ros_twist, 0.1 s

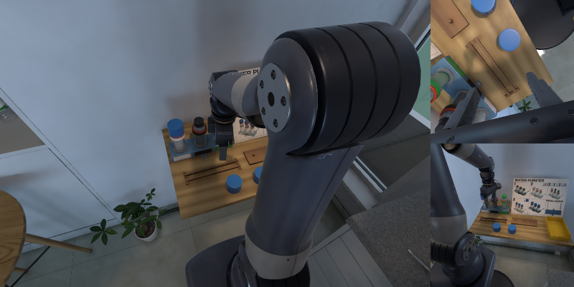R 414 -18 203, 0 1 -100, -96 29 0, 75. Base. Head -17 50. Camera 14 130 719, 62 -19 -76, -30 -95 0

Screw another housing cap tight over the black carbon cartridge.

twist: {linear: {x: -0.129, y: -0.097, z: -0.112}, angular: {x: 0.02, y: 0.02, z: 0.51}}
gripper: {position: 0.075}
cmd_vel: {linear: {x: 0.000, y: 0.000}, angular: {z: 0.00}}
head: {pan: 0.00, tilt: 0.00}
